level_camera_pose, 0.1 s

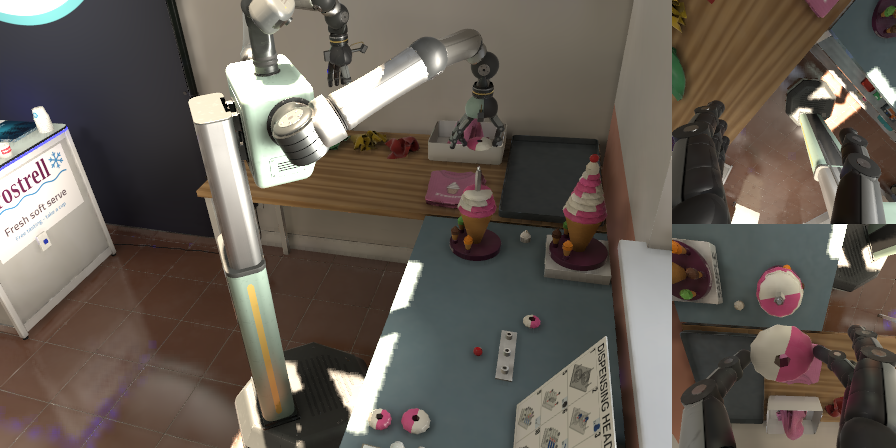R 360 769 1546, -2 100 1, -98 -2 17, 71, tips 0 -48 145, 23 78 145, 0 41 147, -23 80 145. L -40 658 1806, 0 100 0, 30 0 -95, 126, tips 0 76 145, 23 -74 147, 0 -74 147, -23 -74 147. Base. Camera 1902, -5 55 83, 100 10 0
R590692636498600501402498517071t500500500i500500500m500500500r500500500 L490665702500600500530500405126t500500500i500500500m500500500r500500500 B500500500

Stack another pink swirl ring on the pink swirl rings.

R590693635498600501402497517056t500510499i500501500m500486498
